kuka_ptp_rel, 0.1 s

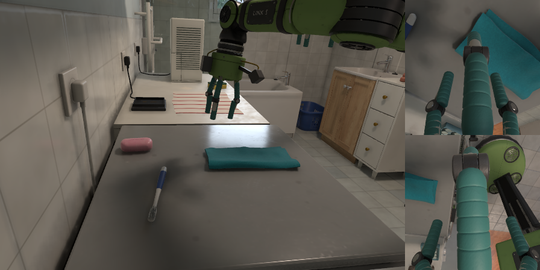R joints 122 4 -95 71 -59 98 -112, 453 38 288, 0 0 -100, 0 -100 0, 102. L joints 108 51 -110 74 93 -88 38, 554 395 128, 4 16 -99, 30 -94 -14, 59. Torso joints 697. Camera 212 927 338, 54 -74 -40, -80 -60 5

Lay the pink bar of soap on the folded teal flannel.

R: PTP_REL {A1 -0.02, A2 -0.02, A3 -0.01, A4 -0.06, A5 -0.01, A6 0.01, A7 -0.05}
R: GRIP(102.0)
L: PTP_REL {A1 -0.21, A2 -1.24, A3 -0.28, A4 -1.84, A5 -1.82, A6 0.75, A7 -4.10}
L: GRIP(63.1)
